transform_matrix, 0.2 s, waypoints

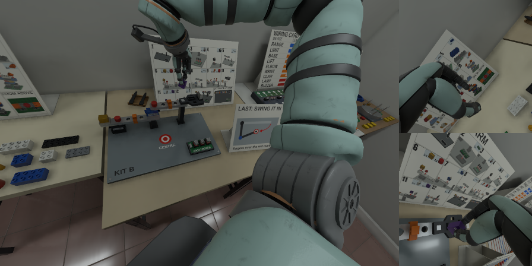R 492 -328 1017, -19 3 -98, 37 -92 -10, 1, tips 13 30 104, 14 50 105, 6 37 54. L 688 191 1055, 3 0 -100, -87 48 -3, 18, tips 13 -18 104, 13 -61 105, 5 -37 62. Base. Head -44 41. Camera 179 -58 1262, 37 -52 -77, -67 -72 17
right matrix: 0.909 0.371 -0.190 0.492 0.384 -0.923 0.035 -0.328 -0.163 -0.105 -0.981 1.017; gripper: 0.001; thumb: 0.013 0.030 0.104; index: 0.014 0.050 0.105; middle: 0.006 0.037 0.054
left matrix: -0.483 -0.875 0.030 0.688 -0.875 0.483 -0.005 0.191 -0.010 -0.028 -1.000 1.055; gripper: 0.018; thumb: 0.013 -0.018 0.104; index: 0.013 -0.061 0.105; middle: 0.005 -0.037 0.062
base: 0.000 0.000 0.000
head: -0.762 0.719

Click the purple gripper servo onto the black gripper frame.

right matrix: 0.767 0.611 -0.195 0.485 0.622 -0.783 -0.007 -0.346 -0.157 -0.116 -0.981 1.020; gripper: 0.000; thumb: 0.014 0.040 0.101; index: 0.015 0.040 0.102
left matrix: -0.483 -0.875 0.030 0.688 -0.876 0.483 -0.003 0.191 -0.012 -0.028 -1.000 1.056; thumb: 0.013 -0.019 0.104; index: 0.013 -0.060 0.105; middle: 0.005 -0.037 0.061
